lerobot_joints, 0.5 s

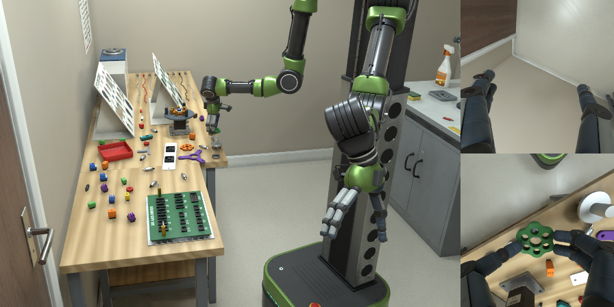R joints 39 -2 88 -38 -87 -88, 329 -499 849, 2 2 -100, 62 78 3, 42, tips 0 -30 129, 12 30 131, -12 30 131. L joints 41 37 76 -30 -114 -46, 532 686 1109, 33 34 -88, -94 6 -33, 126, tips 0 75 145, 12 -74 147, -12 -74 147. Torso joints 767. Base. Camera 1101 1258 1654, -40 -81 -43, -90 44 1
{"right_j1.pos": 38.7, "right_j2.pos": -1.6, "right_j3.pos": 88.1, "right_j4.pos": -38.1, "right_j5.pos": -87.1, "right_j6.pos": -87.8, "right_grip.pos": 34, "right_thumb_x.pos": 0.0, "right_thumb_y.pos": -29.8, "right_thumb_z.pos": 129.4, "right_index_x.pos": 11.5, "right_index_y.pos": 29.9, "right_index_z.pos": 130.9, "right_middle_x.pos": -11.5, "right_middle_y.pos": 29.7, "right_middle_z.pos": 130.8, "left_j1.pos": 40.9, "left_j2.pos": 36.7, "left_j3.pos": 76.2, "left_j4.pos": -30.0, "left_j5.pos": -113.8, "left_j6.pos": -46.0, "left_grip.pos": 100, "left_thumb_x.pos": 0.0, "left_thumb_y.pos": 75.2, "left_thumb_z.pos": 145.4, "left_index_x.pos": 11.5, "left_index_y.pos": -74.1, "left_index_z.pos": 146.5, "left_middle_x.pos": -11.5, "left_middle_y.pos": -74.1, "left_middle_z.pos": 146.5, "t1.pos": 767.0, "forward.pos": 0.0, "left.pos": 0.0, "turn_left.pos": 0.0}

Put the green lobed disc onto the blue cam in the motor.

{"right_j1.pos": 38.8, "right_j2.pos": -1.6, "right_j3.pos": 89.9, "right_j4.pos": -38.0, "right_j5.pos": -88.5, "right_j6.pos": -89.0, "right_grip.pos": 22, "right_thumb_x.pos": 0.0, "right_thumb_y.pos": -24.0, "right_thumb_z.pos": 127.4, "right_index_x.pos": 11.5, "right_index_y.pos": 24.6, "right_index_z.pos": 129.1, "right_middle_x.pos": -11.5, "right_middle_y.pos": 24.5, "right_middle_z.pos": 129.0, "left_j1.pos": 41.0, "left_j2.pos": 36.7, "left_j3.pos": 76.2, "left_j4.pos": -30.0, "left_j5.pos": -113.8, "left_j6.pos": -46.0, "left_grip.pos": 100, "left_thumb_x.pos": 0.0, "left_thumb_y.pos": 75.2, "left_thumb_z.pos": 145.4, "left_index_x.pos": 11.5, "left_index_y.pos": -74.1, "left_index_z.pos": 146.5, "left_middle_x.pos": -11.5, "left_middle_y.pos": -74.1, "left_middle_z.pos": 146.5, "t1.pos": 767.0, "forward.pos": 0.0, "left.pos": 0.0, "turn_left.pos": 0.0}
